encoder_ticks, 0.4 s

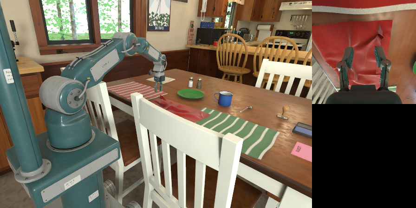R joints 79 61 54 0 65 -73, 144 -666 836, 0 0 -100, -11 -99 0, 36. Base. Camera -585 248 1232, 58 -71 -39, -77 -64 3
2951,2739,2664,2045,2786,1217,36,0,0,2048

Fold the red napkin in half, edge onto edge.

2951,2856,2493,2047,2821,1217,24,0,0,2048
